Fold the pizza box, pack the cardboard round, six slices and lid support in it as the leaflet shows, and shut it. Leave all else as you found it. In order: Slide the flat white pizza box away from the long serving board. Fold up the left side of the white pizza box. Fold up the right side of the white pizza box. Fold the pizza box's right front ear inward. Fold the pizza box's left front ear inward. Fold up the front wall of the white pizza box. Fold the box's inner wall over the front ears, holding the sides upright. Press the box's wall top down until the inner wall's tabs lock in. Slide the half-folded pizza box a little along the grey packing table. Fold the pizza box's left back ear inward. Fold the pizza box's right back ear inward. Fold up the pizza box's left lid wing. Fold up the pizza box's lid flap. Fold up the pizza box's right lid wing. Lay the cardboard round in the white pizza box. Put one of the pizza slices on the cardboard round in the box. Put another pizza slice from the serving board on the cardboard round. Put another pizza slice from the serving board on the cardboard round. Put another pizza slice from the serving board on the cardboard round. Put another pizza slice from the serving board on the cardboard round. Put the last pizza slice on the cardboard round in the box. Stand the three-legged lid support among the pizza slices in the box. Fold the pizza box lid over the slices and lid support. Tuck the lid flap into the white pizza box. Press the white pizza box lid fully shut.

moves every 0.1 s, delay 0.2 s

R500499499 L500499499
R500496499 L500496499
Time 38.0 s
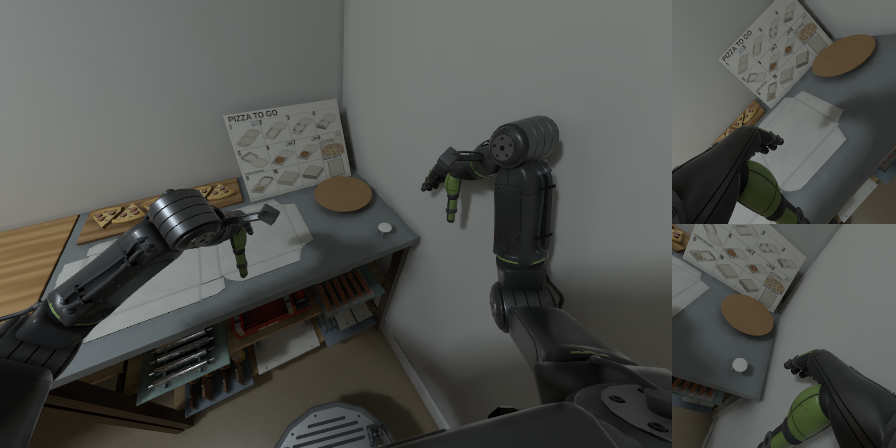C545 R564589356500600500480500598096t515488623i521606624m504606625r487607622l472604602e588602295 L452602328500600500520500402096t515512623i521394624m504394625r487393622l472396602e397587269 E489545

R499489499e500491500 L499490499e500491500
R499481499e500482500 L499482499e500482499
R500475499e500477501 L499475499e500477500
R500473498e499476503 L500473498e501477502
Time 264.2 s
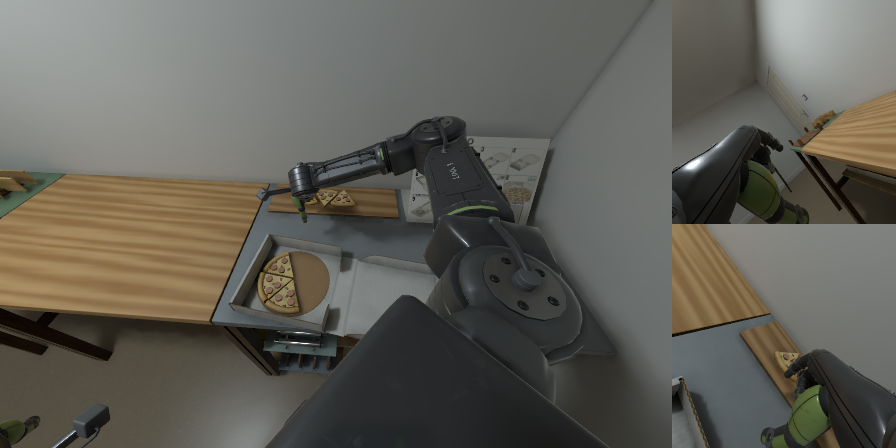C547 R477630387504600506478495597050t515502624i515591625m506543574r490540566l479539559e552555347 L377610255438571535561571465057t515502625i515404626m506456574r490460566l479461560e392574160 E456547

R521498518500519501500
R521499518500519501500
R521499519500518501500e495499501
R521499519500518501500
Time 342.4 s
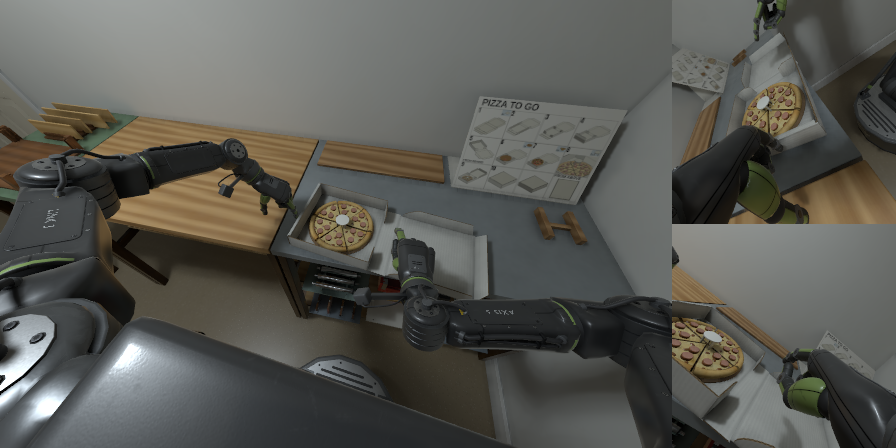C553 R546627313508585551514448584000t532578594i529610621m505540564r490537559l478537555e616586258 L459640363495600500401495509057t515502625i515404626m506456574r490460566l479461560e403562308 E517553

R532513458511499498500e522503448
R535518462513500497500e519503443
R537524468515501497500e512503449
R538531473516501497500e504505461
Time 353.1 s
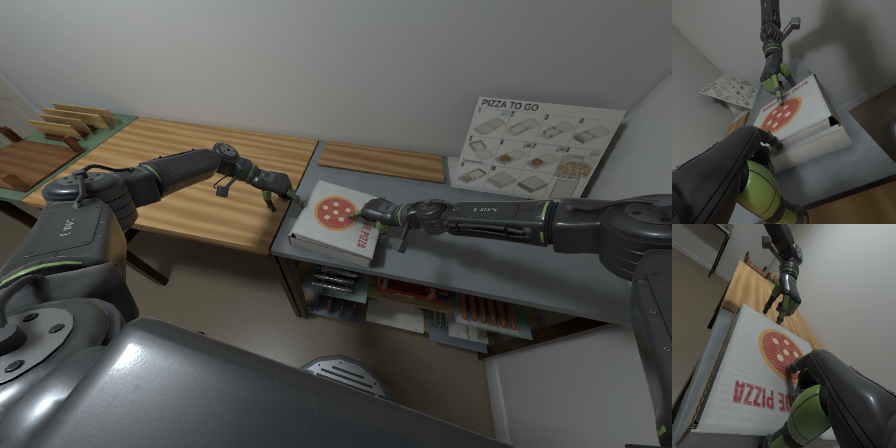C553 R524639349477596518424471558070t515488623i515602625m507544574r490540566l478539560e599557285 L464638368523597499403523505058t515502625i516401625m506456574r490460566l479461560e405569308 E517553

Li500503501
Ri500506497
Ri500503499
Ri500501500
hold
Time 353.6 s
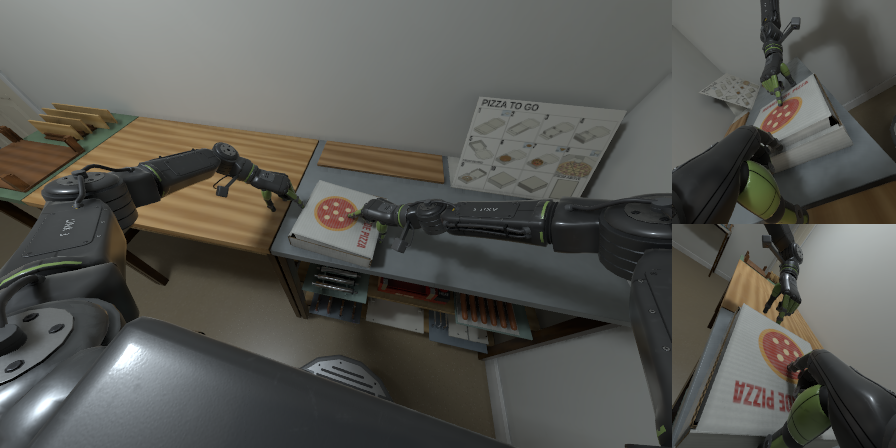C553 R524639349478596518424471558071t515488623i515605624m507544574r490540566l478539560e599557284 L464638368523597499403523505057t515502625i515404626m506456574r490460566l479461560e405569308 E517553

hold
hold
hold
hold
hold
Rt501500500
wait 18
R500500499499500499500 L498492499
R500501499498500498500 L496486500
R500501499499500497500 L503486498e499492502
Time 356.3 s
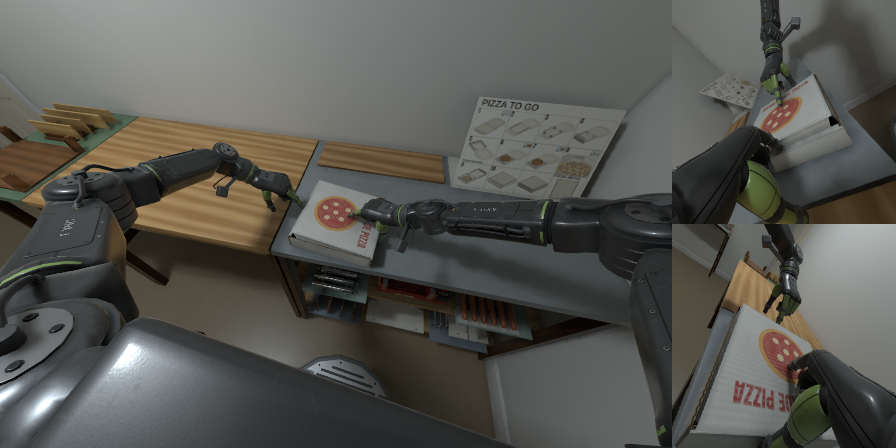C553 R524639349478596517424472559072t515488623i515606623m507544574r490540566l478539560e598556285 L464638368523597499403523505057t515502625i515404626m506456574r490460566l479461560e405569308 E517553

R500502499499500498500i501499500 L513490494
L518498493
Ri501499501 L518506493
L512511495
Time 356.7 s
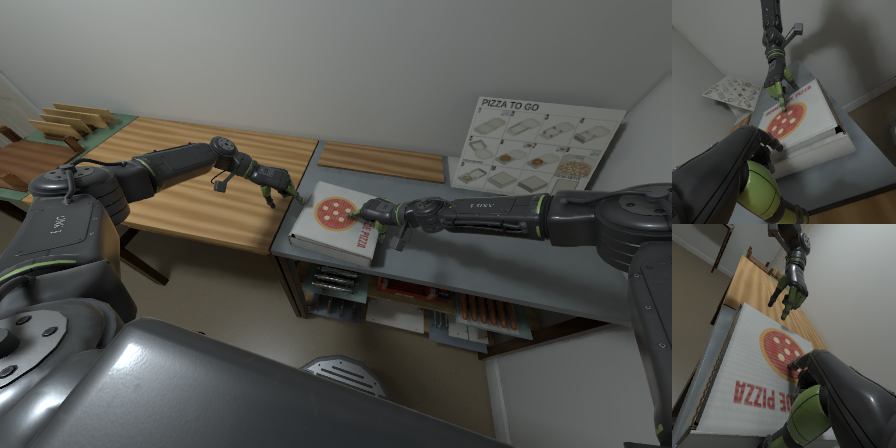C553 R524640350480597516423475559072t516488623i515606623m507544574r490540566l478539560e596554286 L466633367523597499403523505057t515502625i515404626m506456574r490460566l479461560e404566308 E517553

L505512497
Ri500498501 L501511498
R501497499i500498501 L500508498
R502486499i500499500 L501504498
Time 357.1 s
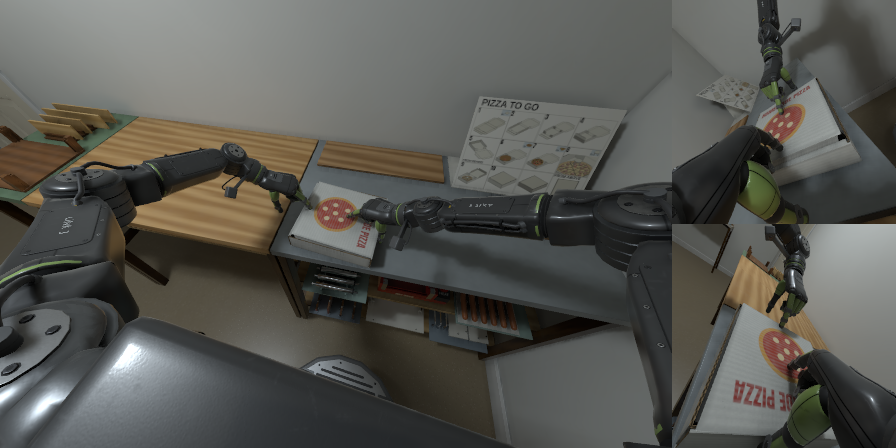C553 R524640349480597515423475559072t516488623i515606624m507544574r490540566l478539560e596554286 L470638366523597499403523505057t515502625i515404626m506456574r490460566l479461560e406569308 E517553

R504474498i500501500 L501499498
R508468495500502500500 L498491500i500501500
R511467492500504500500i500503499 L494482501
R517470485500508500500 L489476501500498501500
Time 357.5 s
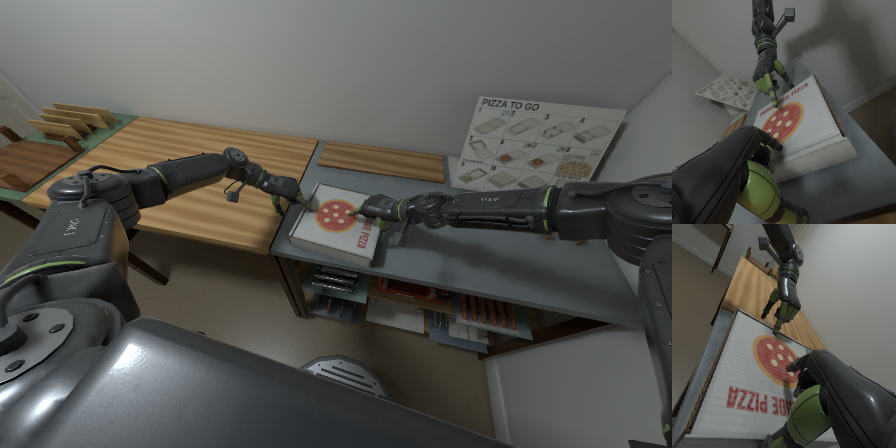C553 R525633349481597516423475559070t516488623i515603625m507544574r490540566l478539560e598545285 L470639365523597499403523505057t515502625i515404626m506456574r490460566l479461560e406569308 E517553

R523474477500512500500 L484473499500495502500e485482492
R525477472500515500500 L478470494500492503500
R523478471500516500500e516473479 L472468491499489505500
R522480472500517500500e514476479 L469469490499487506500
